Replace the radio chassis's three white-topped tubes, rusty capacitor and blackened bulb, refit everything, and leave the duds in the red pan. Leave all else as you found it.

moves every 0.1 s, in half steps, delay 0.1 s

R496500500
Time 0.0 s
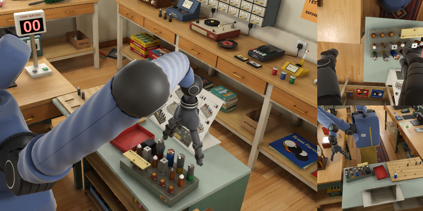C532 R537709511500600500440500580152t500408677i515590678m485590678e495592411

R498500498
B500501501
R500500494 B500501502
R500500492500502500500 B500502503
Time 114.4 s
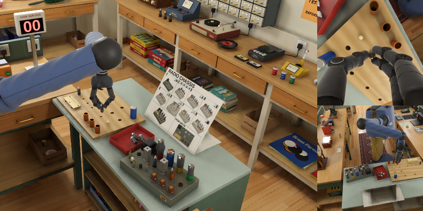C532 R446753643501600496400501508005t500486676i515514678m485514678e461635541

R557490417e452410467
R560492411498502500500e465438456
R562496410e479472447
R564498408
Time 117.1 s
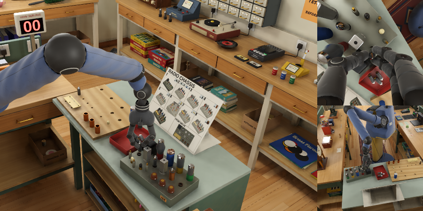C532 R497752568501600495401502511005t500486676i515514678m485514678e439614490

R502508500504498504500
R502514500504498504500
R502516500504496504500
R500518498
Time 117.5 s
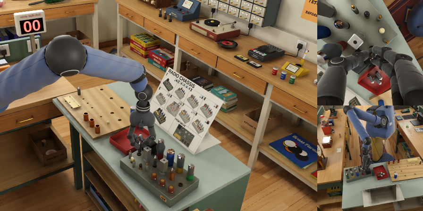C532 R497753569499600498400499509005t500486676i515514678m485514678e440616489

R500516498
R502514498
R502514496
R502514496
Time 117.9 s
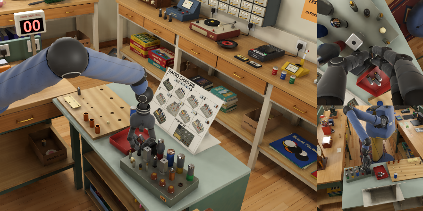C532 R497756569498600498400498508005t500486676i515514678m485513678e441617489

R502512498
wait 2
R502508498t500506498i500494498
R502504498t500504498i500495498m500496498
R502502496t500503499i500496499m500497499
R502500496t500502499i500497499
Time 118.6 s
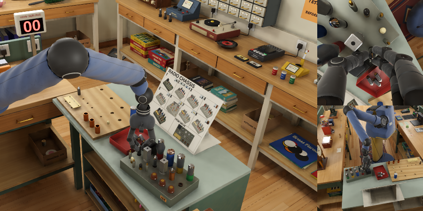C532 R497756569498600498400498508005t500486676i515514678m485514678e441618489

R502498498t500501500m500498499
R502496498i500497499
R502494498
R502492498i500498499m500498499
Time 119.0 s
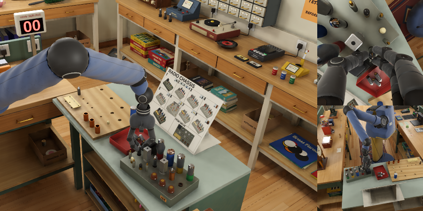C532 R497756569498600498400498508007t500485677i515515678m485515678e441617489

hold
hold
hold
Rt500501500m500499500
Rt500501500i500499500
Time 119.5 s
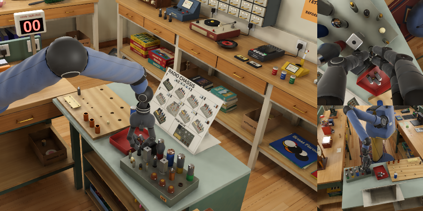C532 R497755569498600498400499508008t500485677i515516678m485515678e441617489

Rt500499500i500501500m500501500
Rt500497500i500502500m500502500
Rt500496500i500504500m500504500
Rt500495500i500505500m500505500
Rt500495500i500505500m500505500
Ri500502500m500502500
hold
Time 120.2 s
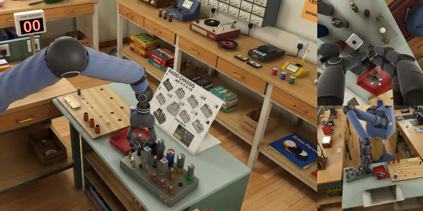C532 R497755569498600498400499508020t500479677i515521678m485520678e441617489

hold
R502500498
R502484498
R498466502
R480464527
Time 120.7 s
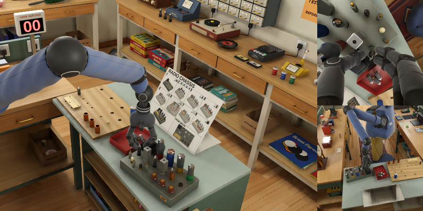C532 R497752569498600498400499508020t500478677i515521678m485520678e439615489

R462474558500498502500
R449488577500496502500
R442500589500494502500
R440506589502494502500
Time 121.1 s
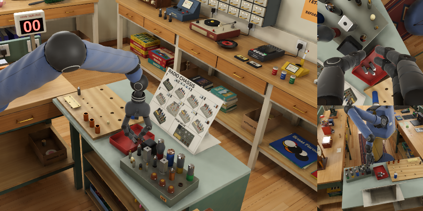C532 R487746583498600498400498506020t500478677i515521678m485520678e441614496

R441508587502494500500
R441508587502494500500
R439508586502496502500
R439508584502496502500
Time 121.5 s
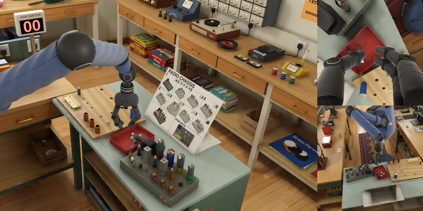C532 R474747602498600498400498502020t500478677i515521678m485520678e447618506

R443506585502494502500
R443506587502494502500
R442508589502494502500e526518596
R440510589e522512602
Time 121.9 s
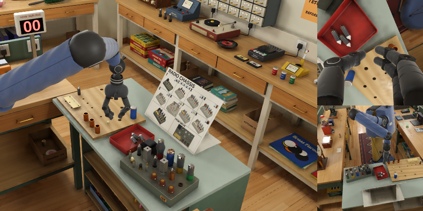C532 R460748622498600498400498498020t500478677i515521678m485520678e453622521

R439510586502496502500e526528600
R441508583502494502500e520526595
R443508577e506512599
R445506575502496500500
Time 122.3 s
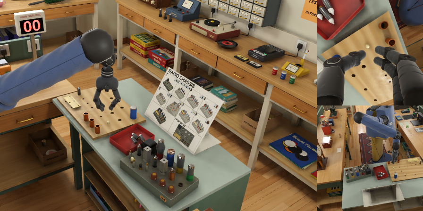C532 R447750641497600498400497494020t500478677i515521678m485520678e456625539

R447506575502494500500
R449508577
R449510581504496502500
R449510585504494502500
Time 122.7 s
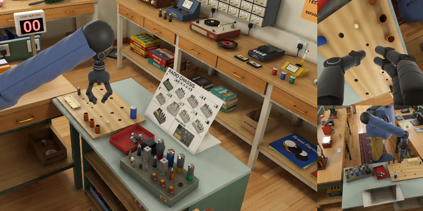C532 R434751659498600497400498491020t500478677i515521678m485520678e452622559

R449508587504494502500
R445508587502494502500
R445506587502496502500e459498614
R444506589504496502500e457504612
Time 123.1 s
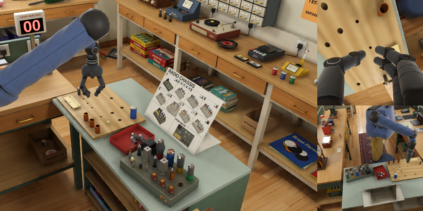C532 R422752678497600498401497487020t500478677i515521678m485520678e445620580

R445508585504494502500e449500609
R443508583e443500609
R443510583502494500500e457524606
R447510575e464532596
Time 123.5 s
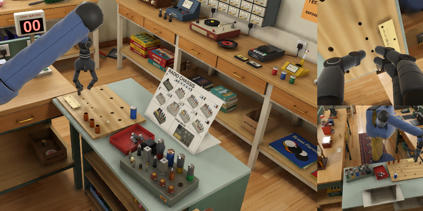C532 R409754697497600498401497484020t500478677i515521678m485520678e436621600

R460508558502496502500
R475502541
R489500517
hold
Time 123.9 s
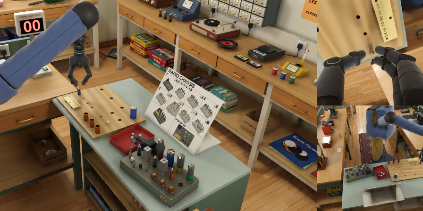C532 R401755709496600498402496481020t500478677i515521678m485520678e432623608

hold
R504502496502500500500
hold
hold
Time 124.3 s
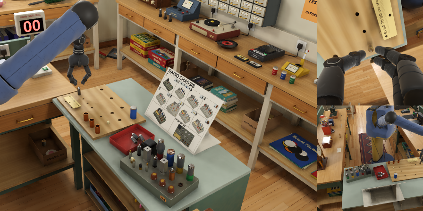C532 R401755709496600499402496481020t500478677i515521678m485520678e432623608

hold
hold
R504498496
hold
hold
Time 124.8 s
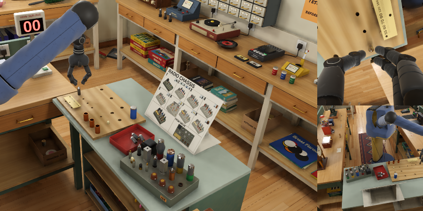C532 R401755709496600499402496481020t500478677i515521678m485520678e432623608

hold
R502518498t500498500i500502500m500502500
R502534500
R502544500
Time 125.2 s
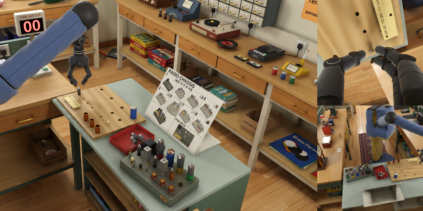C532 R401758709496600499402496481022t500477677i515522678m485521678e432625609

R502542498
R500534496
R500524496
R502512498
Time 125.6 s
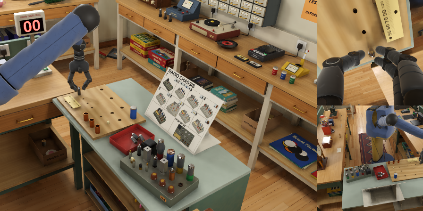C532 R401765709496600499402496481024t500476677i515523678m485522678e433628612

hold
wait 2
Rt500506500i500494500m500494500
hold
R502500496t500506500i500494500m500494500
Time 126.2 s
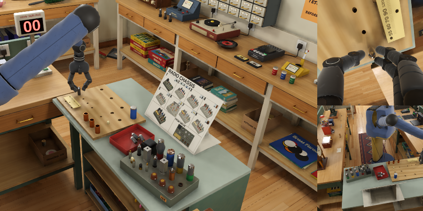C532 R401766709496600499402496481018t500479677i515520678m485519679e433628612

Rt500506500i500494500m500494500
Rt500506500i500494500m500494500
Rt500503499i500494499m500494499
Rt500503498i500497498m500497498
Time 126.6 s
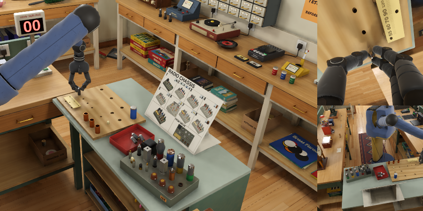C532 R401766709496600499402496481007t500485678i515514679m485514679e433628611

Rt500507497i500496498m500496498
Rt500510495i500495497m500495497
Rt500510496i500494498m500494498
R502498496
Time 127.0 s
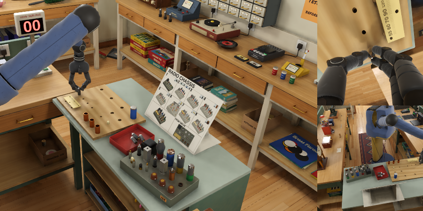C532 R401766709496600499402496481005t500486676i515514678m485513678e433628611

R502494496m500493498
R504486496m500493497
R504476492
R516466475
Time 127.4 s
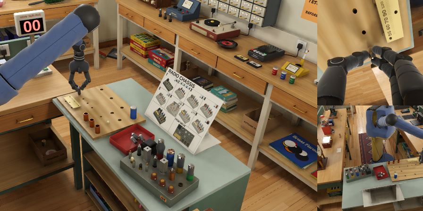C532 R401763709496600499402496481005t500486676i515514678m485513678e433627610

R535458448
R553454427
R563458418
R567464416e530496436
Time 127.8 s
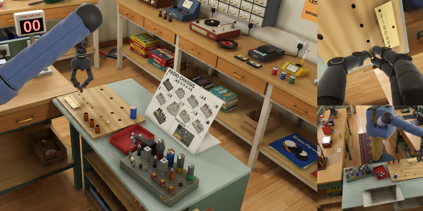C532 R409754697496600500402496481005t500486676i515514678m485513678e441623593

R567470416e530500436
R567472416498500498500e526500435
R567472414
R568472410
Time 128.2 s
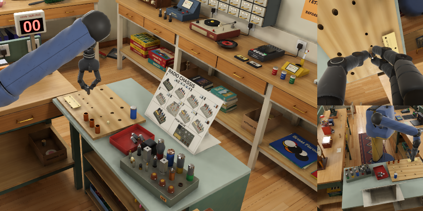C532 R423747680496600501402497481005t500486676i515514678m485513678e451625571

R572472410
R572478410
R569482414
R565482420
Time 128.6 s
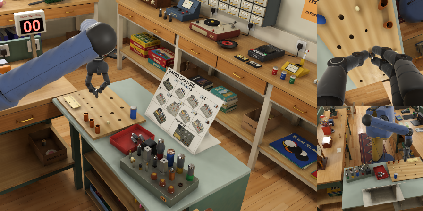C532 R437741661496600501402496481005t500486676i515514678m485513678e459630549

R561484424
R559486425t500508497i500493497e486470459
R559484421e460426461
R559480415e442402462
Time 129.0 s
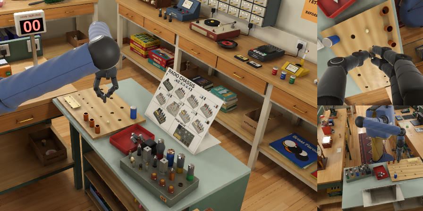C532 R450738645496600500402496481005t500486676i515514678m485513678e457627533

R562480412e446420459
R566482412e465454456
R570486412e479478455
R572486412e480484459
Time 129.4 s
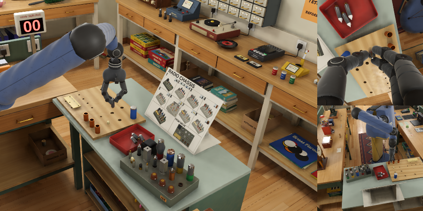C532 R463733627497600500402497481005t500486676i515513678m485513678e449616517

R570486412e480482463
R568488412
R566490412
R568490410
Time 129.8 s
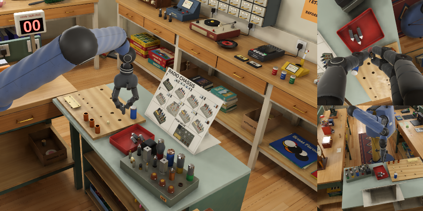C532 R478730608496600500402496481005t500486676i515513678m485513678e444614503

R568490408
R566492408
R566496406e491502475
R566496406
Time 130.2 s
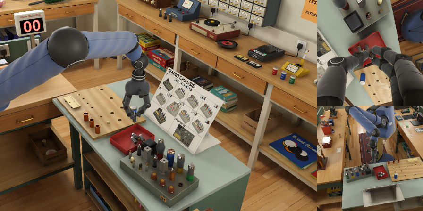C532 R492727588496600500402497481005t500486676i515513678m485513678e439612493

R568500408
R570502410
R572504412
R574508410
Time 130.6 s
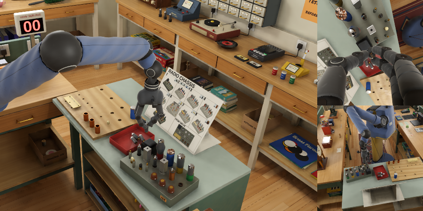C532 R507727568496600500402496481005t500486676i515513678m485513678e436612488

R572510408
R570512408
R570516412
R567526414
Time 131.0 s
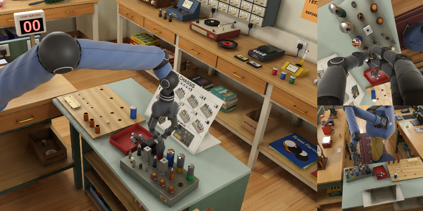C532 R522728549496600500402496481005t500486676i515513678m485513678e436613486

R565536416
R563544418
R557556423
R548570435
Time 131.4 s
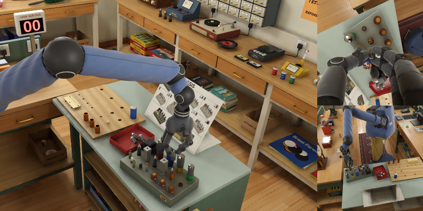C532 R536736531496600500402496481005t500486676i515513678m485513678e441619487

R533572456
R519564477
R507544490
R502522496
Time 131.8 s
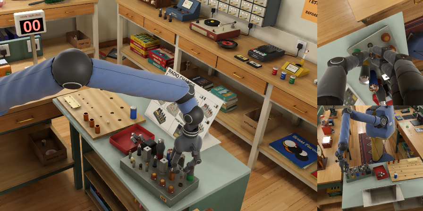C532 R542749523496600500402496481005t500486676i515513678m485513678e445626486

hold
hold
hold
hold
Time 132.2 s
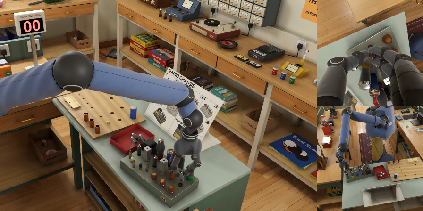C532 R542750523497600499402497481005t500486676i515513678m485513678e445626485

hold
R500506500
R500508500
R502506498
hold
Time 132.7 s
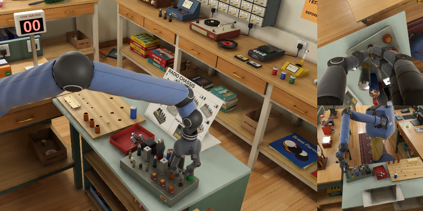C532 R542751523497600499402497481005t500486676i515513678m485513678e445626485

hold
R502514496502500504500
R504522494502500506500
R504522496
R504518498
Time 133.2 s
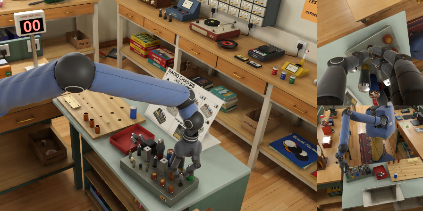C532 R542754523494600500402494481005t500486676i515513678m485513678e447628487

R502514498
R502514496
R502514496
R502514496
